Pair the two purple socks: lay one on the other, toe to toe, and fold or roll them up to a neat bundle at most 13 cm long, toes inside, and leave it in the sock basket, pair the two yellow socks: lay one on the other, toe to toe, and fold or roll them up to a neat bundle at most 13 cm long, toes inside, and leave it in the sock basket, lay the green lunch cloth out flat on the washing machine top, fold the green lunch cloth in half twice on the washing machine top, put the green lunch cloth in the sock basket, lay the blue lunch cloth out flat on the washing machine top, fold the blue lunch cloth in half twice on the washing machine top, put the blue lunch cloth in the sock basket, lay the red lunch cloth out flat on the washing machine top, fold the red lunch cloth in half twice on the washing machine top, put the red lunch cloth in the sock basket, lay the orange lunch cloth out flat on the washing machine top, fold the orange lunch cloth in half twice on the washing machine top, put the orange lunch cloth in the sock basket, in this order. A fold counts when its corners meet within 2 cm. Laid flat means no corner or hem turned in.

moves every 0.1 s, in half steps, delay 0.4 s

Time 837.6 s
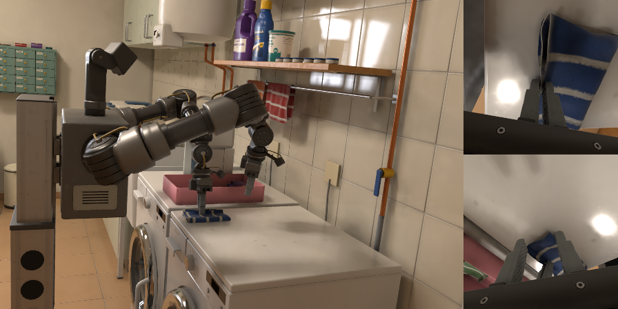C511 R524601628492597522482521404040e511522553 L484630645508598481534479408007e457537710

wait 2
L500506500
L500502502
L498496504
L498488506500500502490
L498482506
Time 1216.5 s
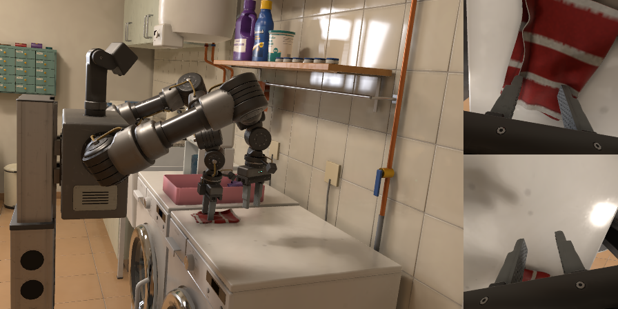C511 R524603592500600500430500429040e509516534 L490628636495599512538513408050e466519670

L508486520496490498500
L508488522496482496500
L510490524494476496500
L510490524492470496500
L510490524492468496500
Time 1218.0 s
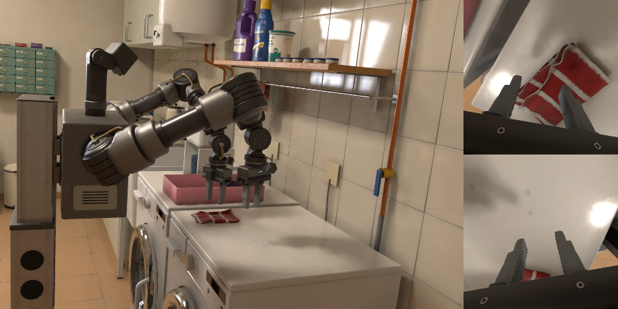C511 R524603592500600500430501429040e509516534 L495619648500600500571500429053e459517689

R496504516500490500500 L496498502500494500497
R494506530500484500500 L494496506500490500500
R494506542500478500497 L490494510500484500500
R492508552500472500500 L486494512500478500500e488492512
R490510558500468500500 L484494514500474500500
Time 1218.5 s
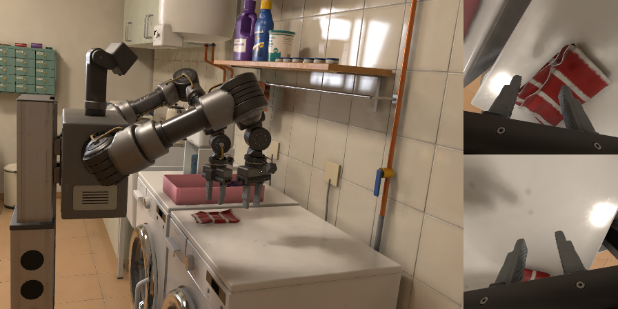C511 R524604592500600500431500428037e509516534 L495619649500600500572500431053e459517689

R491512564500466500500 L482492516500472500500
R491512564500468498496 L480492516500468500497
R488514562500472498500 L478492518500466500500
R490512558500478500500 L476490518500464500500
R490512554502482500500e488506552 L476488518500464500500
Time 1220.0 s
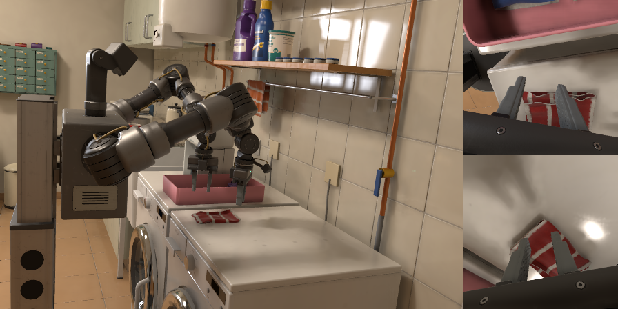C511 R517614635498600507478506403030e505524572 L481612661500600500600500506042e447513705

R496506518504498502500 L494498504500490500497
L496500502500496500497
R498500504 L498500500500500500497
hold
hold
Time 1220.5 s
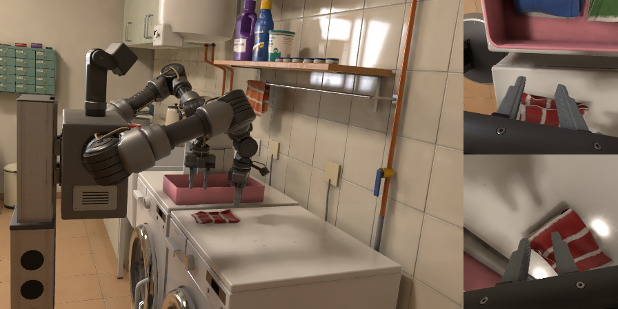C511 R515617644496599513482512402030e505529576 L478611663500600500598500521042e445513708

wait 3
R496500502500494500503
R492502506500486498506 L498498502
R486506512498478496500 L496498502
R482508516496470494500 L494498502
R478508518496464494500 L494498502
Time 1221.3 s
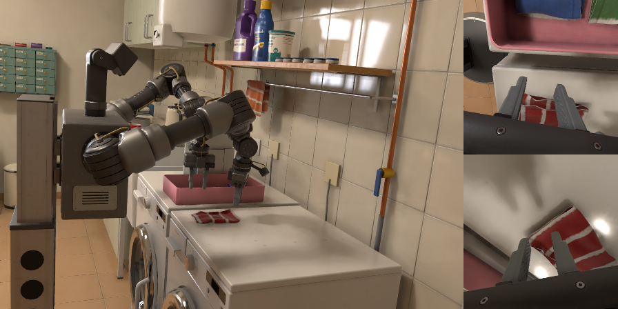C511 R515617644495599513482512402030e505529576 L478611663500600500598500521039e445513708

R476510520496462494505 L494498504
R476512520496464494500e474494534 L492498504
R480514518498466496503e476494532 L490498504
R484514514498472496500e482498524 L490498504
R488514508498482498500 L492498502
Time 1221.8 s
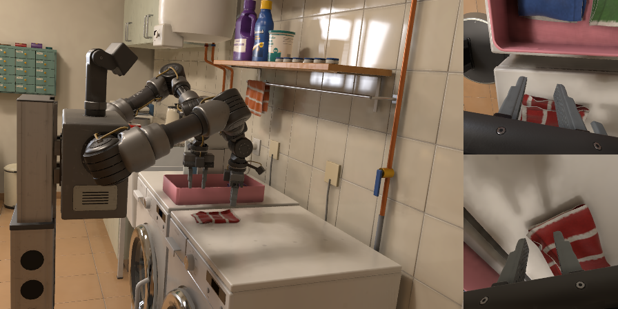C511 R510619648497600509510509401041e500528583 L477611664500600500598500521039e444513709

R492516504500490498500 L492498502
R496518500 L492496502
R500522500500500500500 L494496504
R500522500 L494498502
R500518500 L496500502
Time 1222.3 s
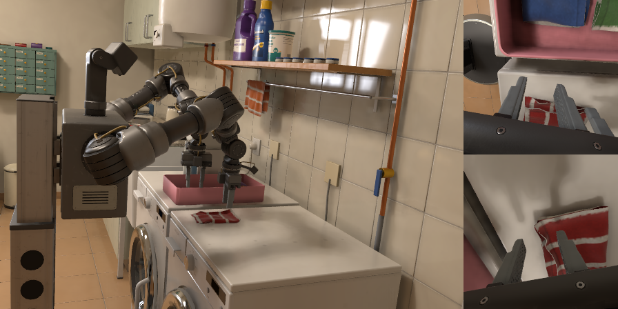C511 R507622652498600507530507405044e496528588 L475610665500600500598500521039e442512710

R500512498
R500508498 L498498500
hold
hold
R500498500500500500491
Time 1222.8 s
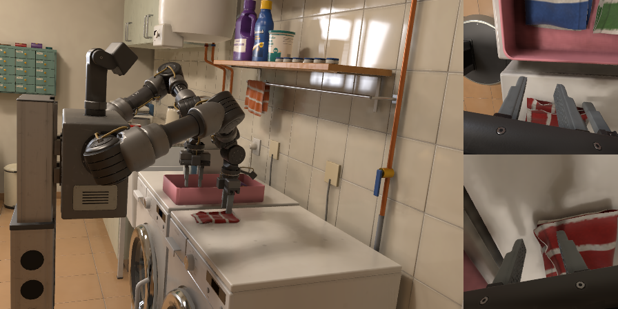C511 R506627652498600507531507405044e497531590 L473610666500600500598500521039e441512711

hold
hold
hold
R500500500500500500491
hold
R500500498500500500492
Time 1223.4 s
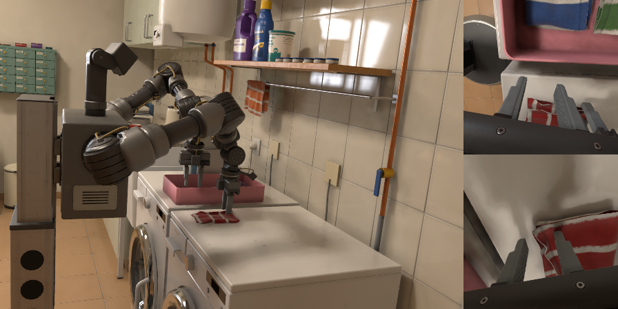C511 R506628652498600507531507405035e497532590 L473610666500600500598500521039e441512711

hold
R500500498
R500500498
R500500498500500500491 L500500500
hold
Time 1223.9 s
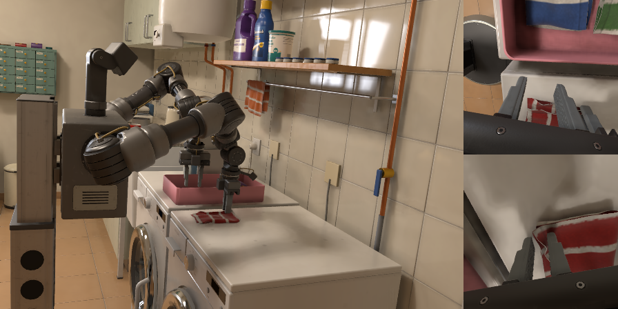C511 R506628651498600507531507405018e498532589 L473610666500600500598500521039e441512711

hold
hold
R500500498500500500495
hold
hold
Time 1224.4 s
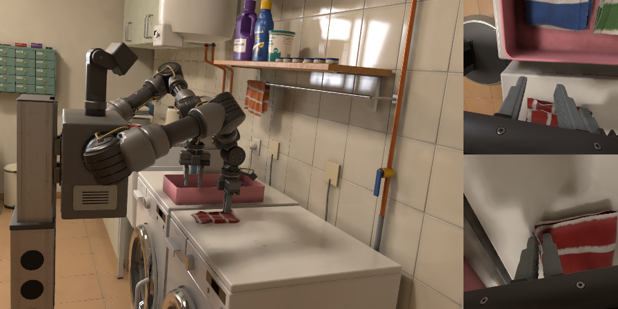C511 R507628651498600507531507405008e498532589 L473610666500600500598500521039e441512711

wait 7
R500494500
R502488498 L502500498500502500500
R504478496 L502502496500504500500
R504472492 L502502494500506500500
R504466492 L504502494500508500500
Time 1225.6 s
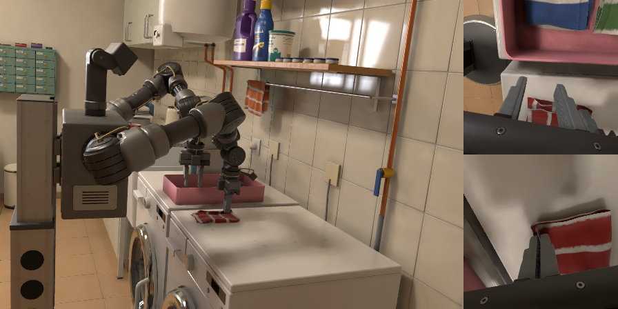C511 R507628651498600507531507405002e498532589 L473610666500600500598500521039e441512711

R506466490 L504502494500510500500
R506468488 L504502492500512500500
R508470484 L506504492500514500500e506496488
R510470478 L506504490500516500500
R514470474 L506504490500516500500
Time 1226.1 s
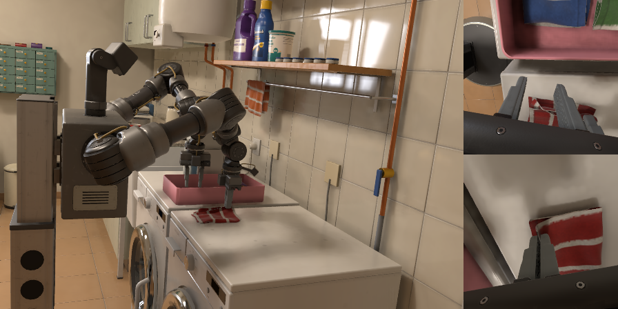C511 R507621650498600507531507405002e497527586 L474610665500600500599500516039e442512710

R514472472 L506502488500516500500
R512476470 L508504490500516500500
R512480470 L508504490500516500500
R512482468 L506506490500516500500
R512484466 L506504488500516500500
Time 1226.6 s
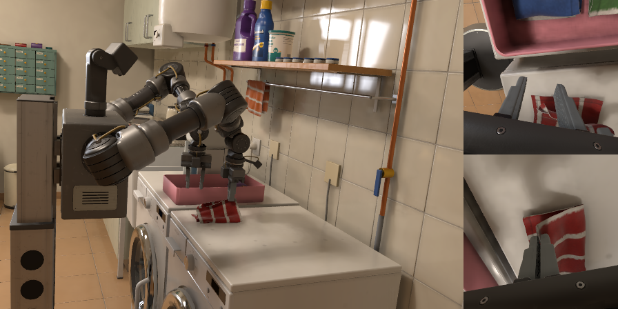C511 R510614645498600507531507405002e498521580 L475611662500600500600500503039e444512707

R512484464 L506504490500516500500
R514486464 L506504490500514500500
R514492464e506484468 L506504492500512500500
R514498462 L506504492500512498500
R514504462 L504502492500512498500
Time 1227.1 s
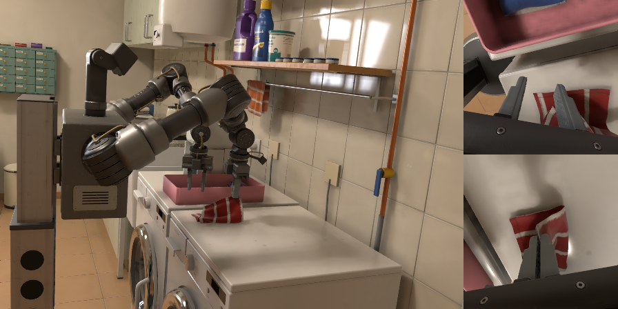C511 R513609637498600507531507405002e501517572 L477612660500600500599500489039e447513705

R514508460 L504502494500510500500
R514510462 L504502494500508500500
R512508468
R508506478 L500500498500504500500
R502502488 L500500500
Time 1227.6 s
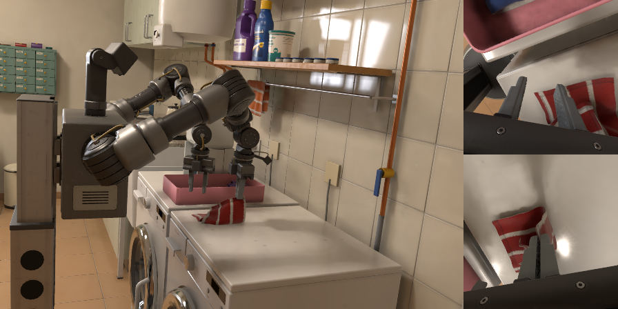C511 R516608628498600507531507405002e503515565 L478613658500600500598500479039e448513704

R500500496
hold
hold
hold
hold
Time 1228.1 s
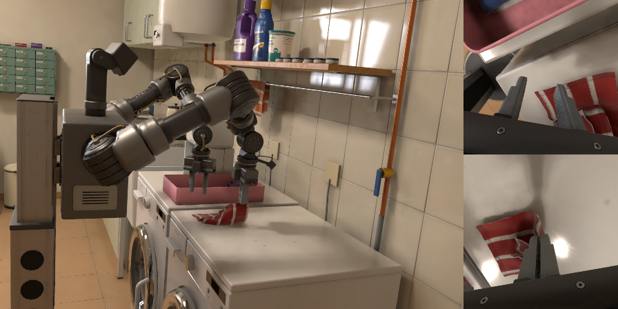C511 R519610621498600507531507405002e505515559 L479614657500600500597500474039e449514703

hold
R500500500 L504500500500496500500
R502502498 L512502498500492500500
R502504496 L522504498500488500500
R504504492 L530504496500482500497
R504504490 L538506496500476500500
R504504490 L544506494500474500500
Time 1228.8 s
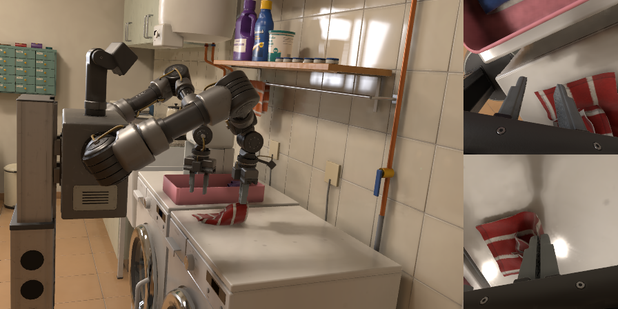C511 R519610621498600507531507405002e505515559 L479614657500600500597500476039e450514702

R504504490 L548508494500472500500e522510476
R504506490 L552510494500470500500
R504506488 L554510496500470498500
R504506490 L552510494500474498500
R506504492 L550512494500476500500
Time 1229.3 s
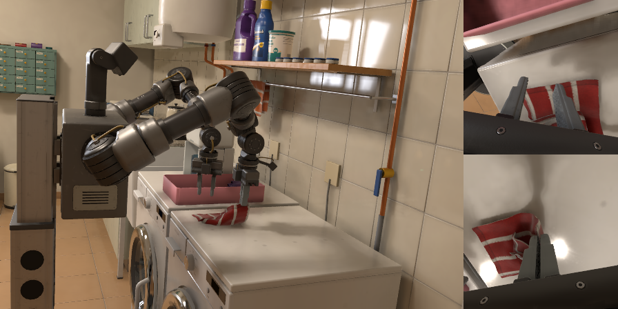C511 R520610619498600507531507405002e506516558 L487615656500600500600500492036e453516700

R504504492 L548512494500480500497
L546516496500482500500
R502502496 L544518496500486502500
L544522494500488504500
R500500498 L542524494498488506497
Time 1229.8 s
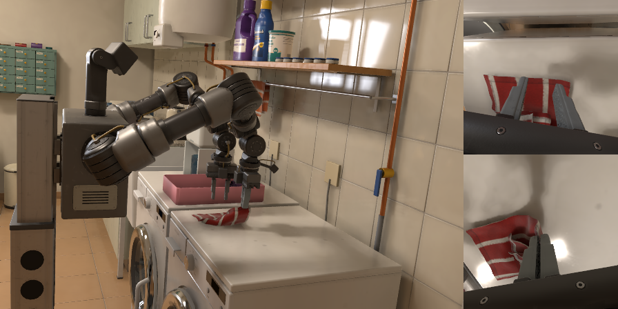C511 R521612617498600507531507405002e507516556 L500618655500600500599500516036e459521694

L534526496498490506500
L524526498
L512524498500498502500
L504520498
L500518500
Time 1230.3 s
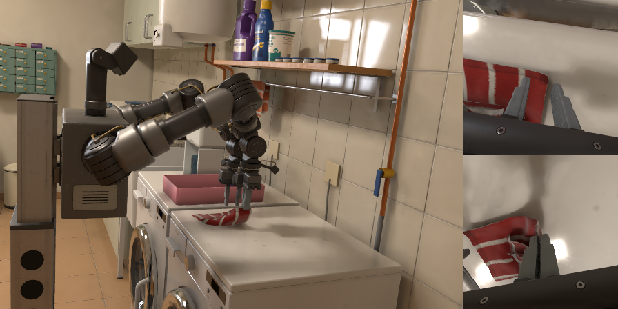C511 R521612616498600507531507405002e507517555 L513623653496600498595505530030e467529685

L500516500
L500514500
L500510500500500500494
L498504500
L496502500500500500489
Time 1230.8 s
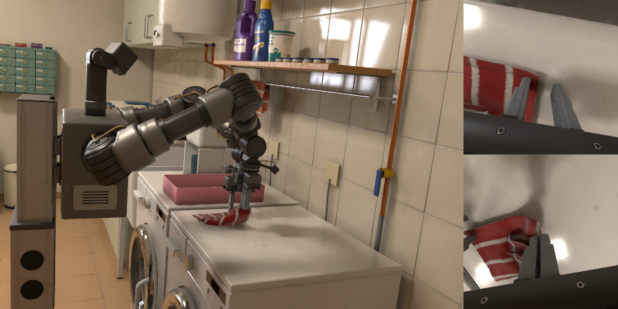C511 R521612616498600507531507405002e507517555 L515629653494600498595506531030e469534683

L494500498500500498500
L492500498500500498495
L492498498
L494498498500500500493e496492500
L492498496
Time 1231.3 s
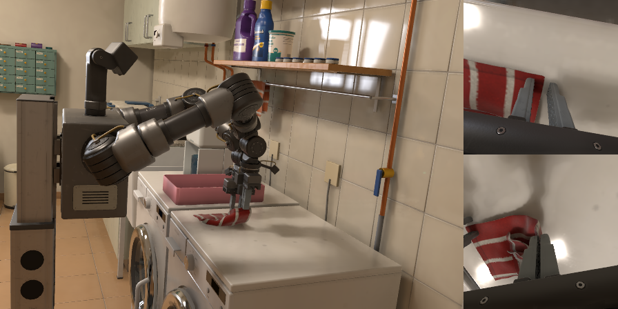C511 R521612616498600507531507405002e507517555 L515631653494600498595506531019e469535684

L492500496500500502495
L494498498500500504500
L496498498498500504500
L496500500
L498500500
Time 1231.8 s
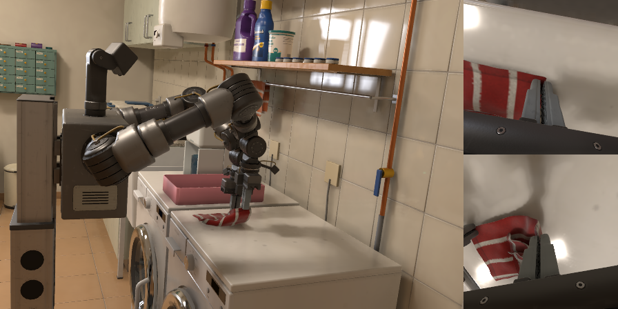C511 R521612616498600507531507405002e507517555 L513630652495600498595505531004e468533684

hold
hold
hold
R500500498 L500500500502500496500
R502502496 L500502500504500492500
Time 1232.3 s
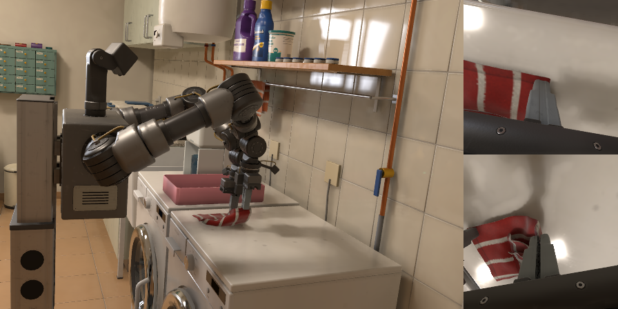C511 R521612616498600507531507405002e507517555 L512630652493600497595508531000e468534684

R502506494 L500502500504500490500
R504508492 L498502498502500490500
R504510488
R504512486
R504514486
R506514486
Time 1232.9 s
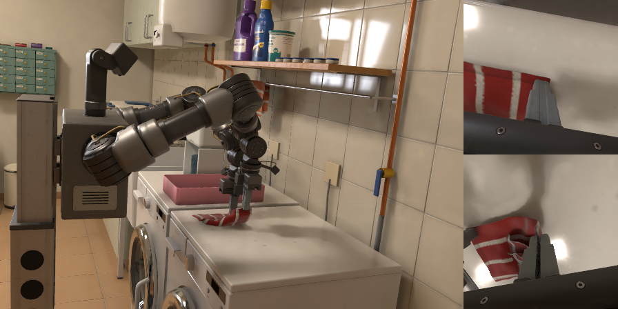C511 R522613615498600507531507405002e507517554 L512631652497600499595503531000e468533685

R506514488
R504514490
R502516490
R502516490
R504520492e504506500
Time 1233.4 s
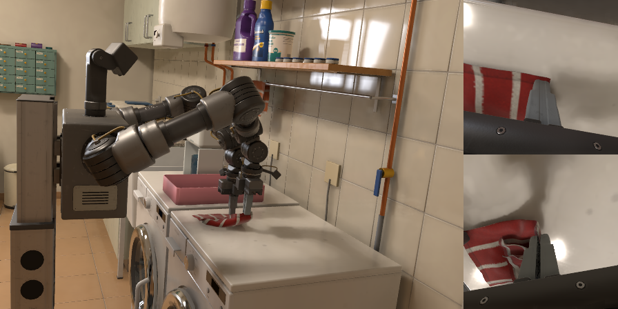C511 R523616612498600507531507405002e509519552 L512631652500600500595500531000e467533686

R504522494
R502524494
R502524494e512524492
R502522492e514528490
R502518492e514526488
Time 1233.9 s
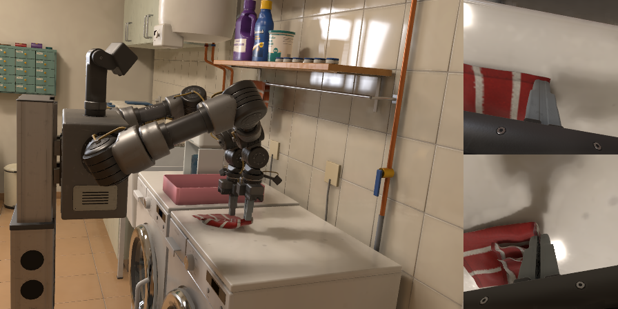C511 R524621609497600507531507405002e510521551 L512631652500600500595500531000e468533686

R502514494
R502510494500500500510
R504504492500500500508
R504500490500500500518
R504498490
